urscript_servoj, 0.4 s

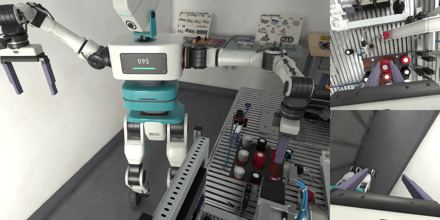R joints -11 132 28 98 -48 95 -155, 386 -355 363, 0 0 -100, 0 -100 0, 128. L joints 104 75 -100 83 93 -94 79, 446 516 161, 0 0 -100, 95 -32 0, 34. Torso joints 352. Base. Camera 1064 218 716, -84 -12 -52, -12 99 -4
servoj([-0.1960, 2.3005, 0.4945, 1.7064, -0.8309, 1.6563, -2.7129]) # right
rq_move(0) # right
servoj([1.8164, 1.3097, -1.7425, 1.4478, 1.6232, -1.6436, 1.3806]) # left
rq_move(188) # left
set_torso([0.352])
set_base([0.000, 0.000, 0.0000])

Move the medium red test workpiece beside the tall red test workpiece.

servoj([1.7536, 1.3200, -1.7554, 1.4622, 1.6143, -1.5684, 1.3838]) # left
rq_move(206) # left
set_base([0.000, 0.000, 0.0003])
